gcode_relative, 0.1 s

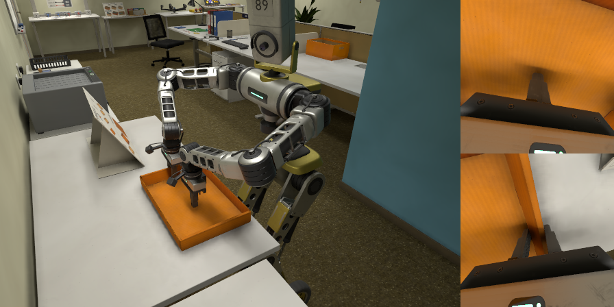R 393 -182 24, 0 -19 -98, 0 -98 19, 29. L 397 37 15, 1 0 -100, -1 -100 0, 0. Base. Camera 741 861 727, -45 -74 -50, -86 52 0

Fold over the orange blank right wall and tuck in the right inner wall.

T1 G91 G1 X-0.1 Y-0.3 Z1.2 A1.2 B0.1 C0.0 S0.1
